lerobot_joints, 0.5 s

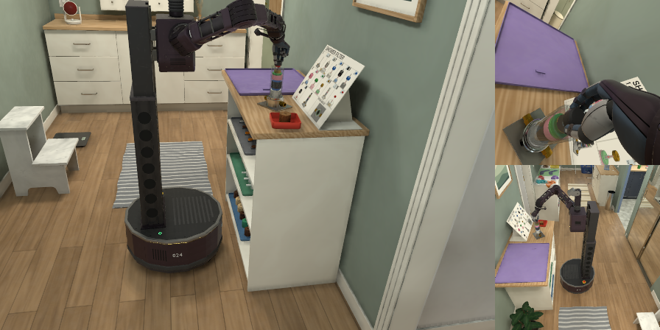R joints 128 46 -126 112 107 -39 8, 484 -95 1068, 0 -1 -100, 65 76 0, 24, tips 12 21 104, 21 56 105, 5 59 105, -8 34 50, -18 33 45. Torso joints 659. Base. Camera -34 -1785 1463, 21 86 -46, 98 -21 5
{"j1.pos": 128.3, "j2.pos": 45.7, "j3.pos": -125.7, "j4.pos": 111.5, "j5.pos": 107.1, "j6.pos": -39.1, "j7.pos": 7.9, "grip.pos": 29, "thumb_x.pos": 12.1, "thumb_y.pos": 21.3, "thumb_z.pos": 104.1, "index_x.pos": 20.7, "index_y.pos": 55.8, "index_z.pos": 104.6, "middle_x.pos": 4.6, "middle_y.pos": 59.2, "middle_z.pos": 104.9, "ring_x.pos": -7.9, "ring_y.pos": 33.9, "ring_z.pos": 49.9, "little_x.pos": -17.6, "little_y.pos": 32.8, "little_z.pos": 45.0, "t1.pos": 658.6, "forward.pos": 0.0, "left.pos": 0.0, "turn_left.pos": 0.0}

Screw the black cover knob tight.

{"j1.pos": 132.3, "j2.pos": 34.7, "j3.pos": -126.1, "j4.pos": 120.7, "j5.pos": 76.2, "j6.pos": -62.1, "j7.pos": 91.5, "grip.pos": 14, "thumb_x.pos": 11.6, "thumb_y.pos": 30.9, "thumb_z.pos": 102.1, "index_x.pos": 19.6, "index_y.pos": 53.6, "index_z.pos": 104.1, "middle_x.pos": 5.6, "middle_y.pos": 52.6, "middle_z.pos": 103.5, "ring_x.pos": -8.9, "ring_y.pos": 34.9, "ring_z.pos": 47.2, "little_x.pos": -17.6, "little_y.pos": 33.8, "little_z.pos": 43.0, "t1.pos": 658.6, "forward.pos": 0.1, "left.pos": 0.0, "turn_left.pos": 0.0}
